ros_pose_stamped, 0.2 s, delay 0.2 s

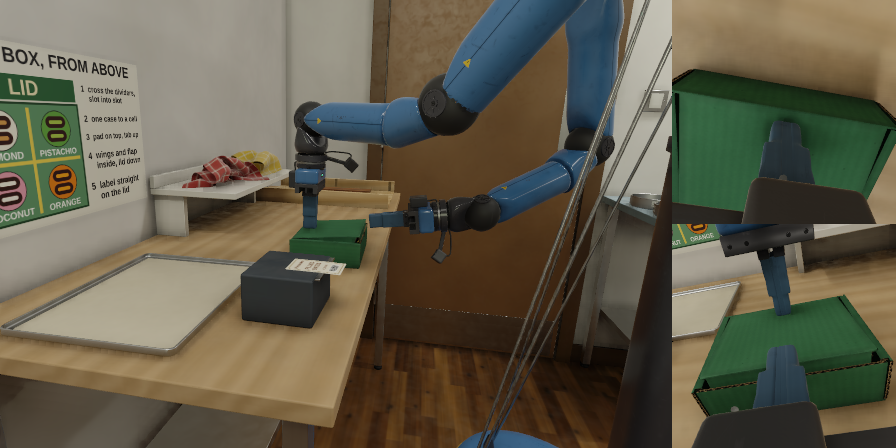R 446 -27 882, 97 20 -13, 21 -98 0, 0. L 586 3 869, 1 0 -100, 21 -98 0, 0. Base. Camera 209 850 1100, 34 -91 -24, -93 -35 3
right_pose: {position: {x: 0.4458, y: -0.0271, z: 0.8823}, orientation: {x: -0.749, y: -0.078, z: -0.655, w: 0.069}}
right_gripper: {position: 0.0000}
left_pose: {position: {x: 0.5864, y: 0.0033, z: 0.8690}, orientation: {x: -0.995, y: -0.104, z: -0.003, w: 0.000}}
left_gripper: {position: 0.0000}
base: {forward: 0.0000, left: 0.0000, turn_left: 0.000}

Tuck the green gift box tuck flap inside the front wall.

right_pose: {position: {x: 0.4480, y: -0.0270, z: 0.9080}, orientation: {x: -0.820, y: -0.086, z: -0.563, w: 0.058}}
right_gripper: {position: 0.0040}
left_pose: {position: {x: 0.5857, y: 0.0037, z: 0.8653}, orientation: {x: -0.995, y: -0.103, z: -0.003, w: 0.001}}
left_gripper: {position: 0.0005}
base: {forward: 0.0000, left: 0.0001, turn_left: 0.000}
